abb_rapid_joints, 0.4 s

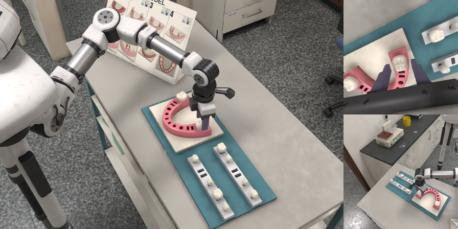R joints -20 109 94 103 72 82 -52, 660 -267 87, 0 0 -100, -49 -87 0, 47. Torso joints 634. Base. Camera -6 -826 1121, 45 48 -76, 72 -70 -1
MoveAbsJ [-19.8,108.7,93.7,102.9,72.3,82.3,-51.7], vmax, fine, tool0;
g_MoveTo 46.8;
Set_torso [633.8];
Set_base [0.0,0.0,0.0];

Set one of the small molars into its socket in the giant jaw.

MoveAbsJ [-17.0,108.4,91.8,100.3,72.0,85.0,-38.9], vmax, fine, tool0;
